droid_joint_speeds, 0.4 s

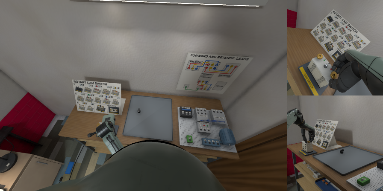R joints -51 -5 111 -17 -73 28, 398 335 112, 0 -1 -100, 91 41 0, 30, tips 19 32 149, 31 81 149, 9 81 149, -13 48 79. Torso joints 843. Base. Camera 103 15 952, 60 13 -79, 21 -98 0

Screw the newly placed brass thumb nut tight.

[0.26, -0.03, 0.02, 0.60, 0.16, -0.98, 0.74, 0.000, 0.000, 0.000, 0.000, 0.000, 0.000, 0.000, 0.000, 0.000, 0.000, 0.000, 0.000, 0.000, 0.000, 0.000, 0.000]
